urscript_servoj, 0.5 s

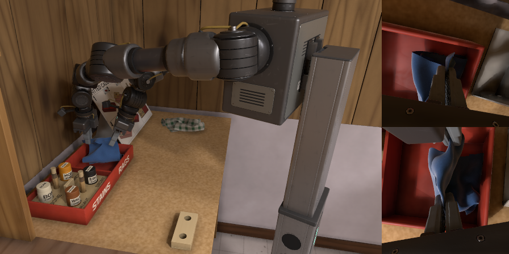R joints 76 -18 -110 48 -45 -13 116, 604 164 104, 35 29 -89, 64 -77 0, 4. L joints 82 10 -119 42 -52 17 -27, 696 203 101, 14 -14 -98, 37 -91 18, 4. Torso joints 911. Base. Camera -226 920 683, 48 -77 -42, -84 -54 3
servoj([1.3267, -0.3092, -1.9192, 0.8399, -0.7899, -0.2199, 2.0228]) # right
rq_move(247) # right
servoj([1.4336, 0.1796, -2.0698, 0.7294, -0.9030, 0.2999, -0.4643]) # left
rq_move(246) # left
set_torso([0.911])
set_base([0.000, 0.000, 0.0000])

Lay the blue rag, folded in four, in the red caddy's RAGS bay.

servoj([1.3453, -0.3094, -1.9042, 0.8594, -0.8127, -0.2227, 2.0380]) # right
rq_move(242) # right
servoj([1.4547, 0.2019, -2.0580, 0.7738, -0.9201, 0.2892, -0.4560]) # left
rq_move(240) # left
set_base([0.000, 0.000, 0.0002])
